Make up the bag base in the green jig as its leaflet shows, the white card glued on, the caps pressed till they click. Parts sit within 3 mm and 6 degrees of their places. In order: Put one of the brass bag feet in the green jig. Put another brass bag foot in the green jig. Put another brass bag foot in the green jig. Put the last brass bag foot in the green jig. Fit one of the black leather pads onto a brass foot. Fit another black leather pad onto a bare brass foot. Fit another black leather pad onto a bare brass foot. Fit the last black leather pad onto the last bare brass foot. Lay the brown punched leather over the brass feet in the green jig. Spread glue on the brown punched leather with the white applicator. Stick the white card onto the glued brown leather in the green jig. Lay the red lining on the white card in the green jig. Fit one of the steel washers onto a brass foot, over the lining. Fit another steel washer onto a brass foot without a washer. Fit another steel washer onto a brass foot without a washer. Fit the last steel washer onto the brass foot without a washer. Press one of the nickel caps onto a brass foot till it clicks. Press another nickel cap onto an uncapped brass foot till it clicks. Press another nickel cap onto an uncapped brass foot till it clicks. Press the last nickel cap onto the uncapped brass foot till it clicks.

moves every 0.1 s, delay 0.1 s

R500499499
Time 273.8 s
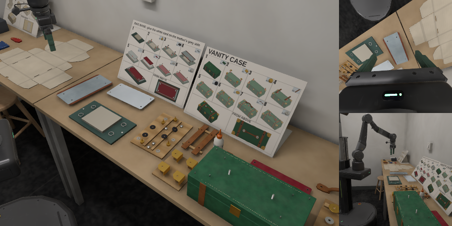C539 R374643532500600500453500588110e337540459

R500502499
R500509499e500509500
R500518499e500518500
R500524499e500522501
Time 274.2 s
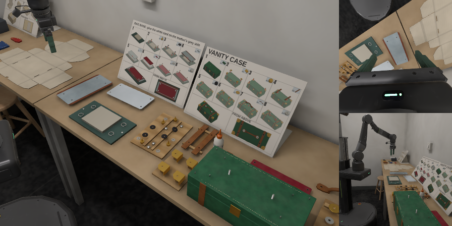C539 R374646532500600500453500588110e337541460

R500524499e500521501
R500522499e500521501
R500519499e500521499
R500513499e499519496
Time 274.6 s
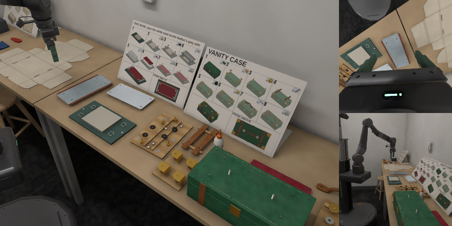C539 R374657532500600500453500588110e338551460

hold
hold
R500499499
hold
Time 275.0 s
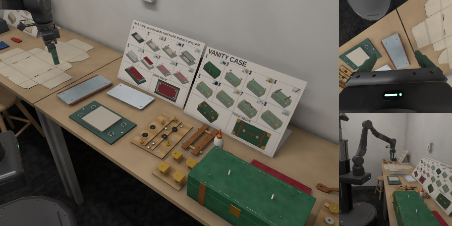C539 R374659532500600500453500588110e337556459

hold
R509502493500502500460
R520505485500505500460
R532508477500509500460
R540511472500511500500
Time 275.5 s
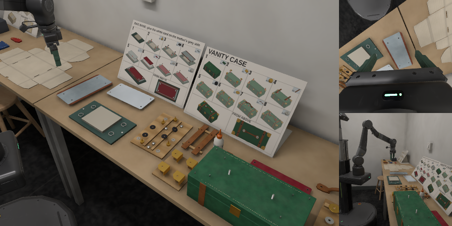C539 R378660529500600500456500590110e339556459

R545512469500511500460
R546512468500512499460
R547512468500512499460
R547512468500512499470
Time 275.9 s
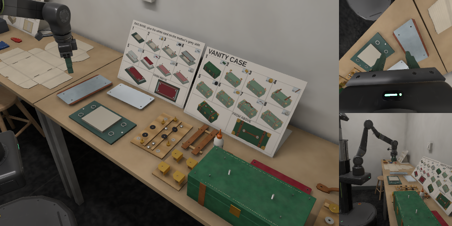C539 R397665516500600500472500596045e345556458

R547512468500512500500
R546512468500512500500
R546513467499512499500
R547513467499512499500
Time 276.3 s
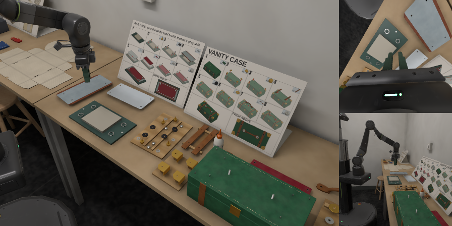C539 R417670503499600501490499599015e356559458

R547512468500512499500
R546512469500512499500
R546512468500512499500
R546512468500512499500
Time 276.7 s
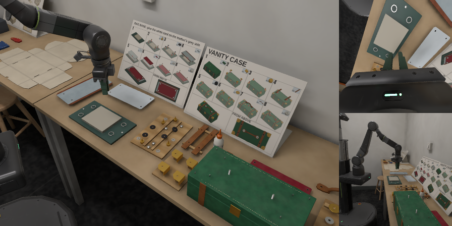C539 R437676489499600500508500600015e369563458

R546512468500512499500
R546512469499512499500
R546512469499512500500
R546512469500512500500
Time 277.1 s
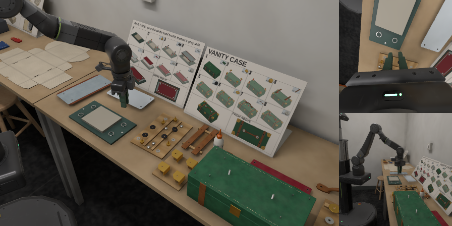C539 R457682475500600500526500597015e384570456

R546512468500512499500
R545512468500512499500
R545512469500512499500
R545513469500512499500
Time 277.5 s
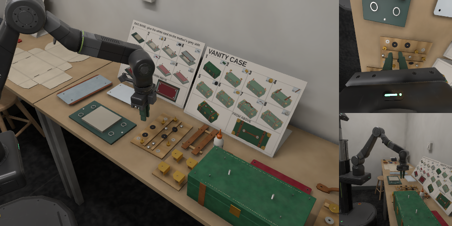C539 R477687462500600500543500590015e399580452

R541517472499511499500
R534522476499509500500
R521524486500506499500
R508523494
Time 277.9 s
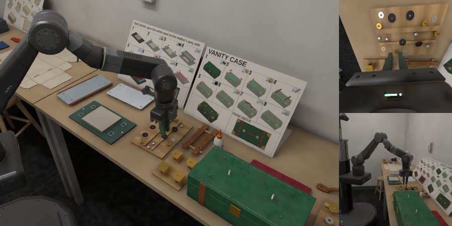C539 R495695449499600500557501582015e413594448

R500513499
hold
R499499501500500500500
hold
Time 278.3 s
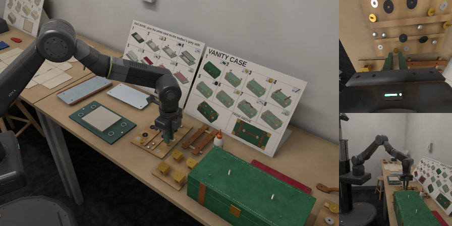C539 R498701448500600500559500581015e416598447

hold
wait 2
R498498501
hold
R498498500
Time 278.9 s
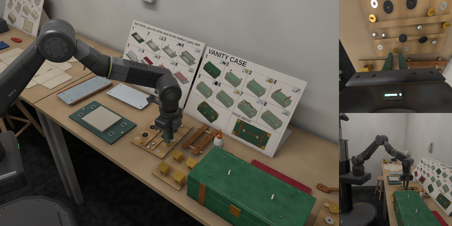C539 R498701448500600500559500581015e416598447

hold
hold
hold
R499502501
R498505502
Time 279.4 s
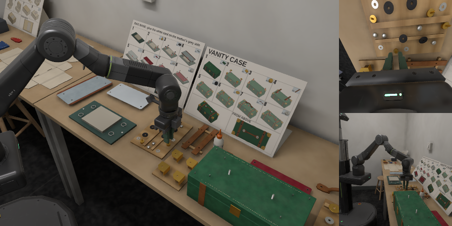C539 R497701448500600500559500581015e416597447

R498508502
R499509501
R499507500
R499504500
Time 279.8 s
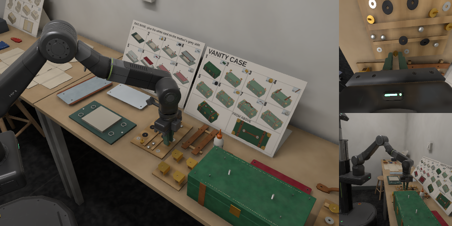C539 R497705449500600500559500581015e417599448

hold
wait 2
R499499500500500500484
hold
hold
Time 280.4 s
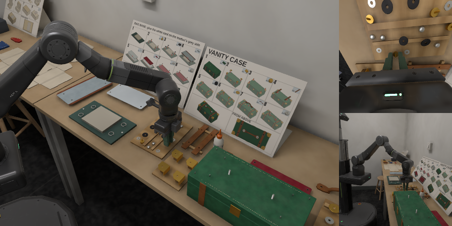C539 R497706448500600500559500581015e417599448

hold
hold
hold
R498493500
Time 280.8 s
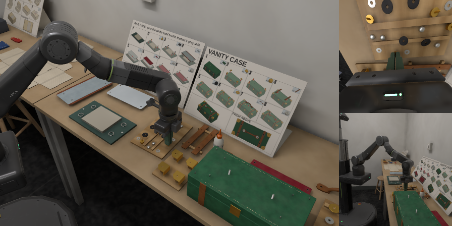C539 R497706448500600500559500581002e417600448

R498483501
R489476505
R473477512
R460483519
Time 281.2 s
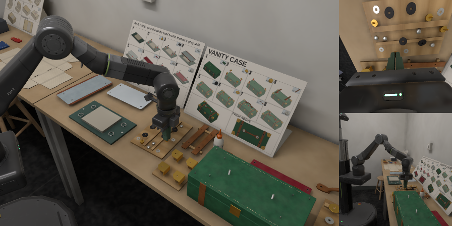C539 R494699450500600500559500581002e414596448

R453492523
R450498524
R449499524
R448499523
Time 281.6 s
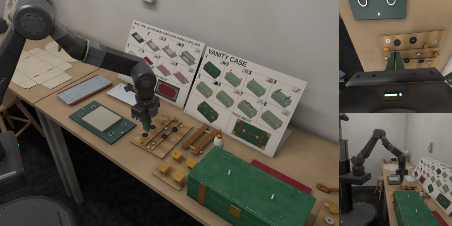C539 R474696460500600500559500581003e402583452

R449499523
R449499524
R449499524
R449499523
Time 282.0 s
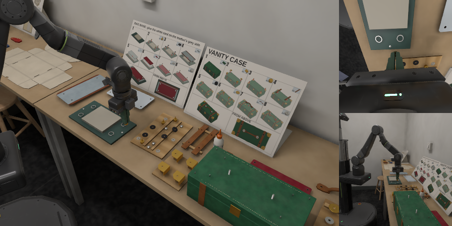C539 R452696470500600500559500581002e389573456

R450499523
R450500523
R449500523
R449499523
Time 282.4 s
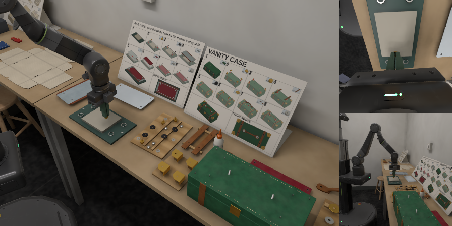C539 R431696480500600500559500581002e376567460

R450499523
R451501523
R454505521
R464511516
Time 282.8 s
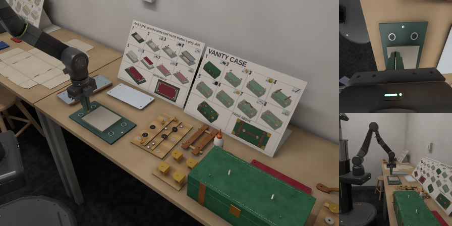C539 R409697491501600500559500581002e363563464

R480517508
R493516503
R499508501
hold
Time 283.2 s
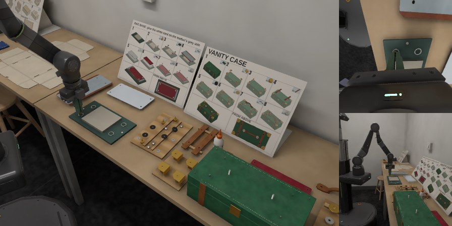C539 R402703494500600500559500581002e361564469

hold
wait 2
R500500499
R501500498
hold
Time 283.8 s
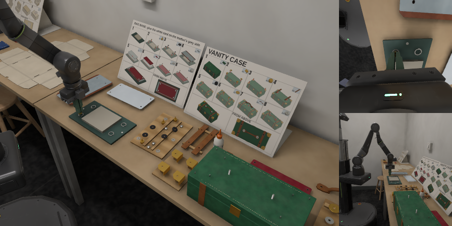C539 R402703494500600500559500581002e362564470

hold
hold
R500500500
R500501500
R500502500
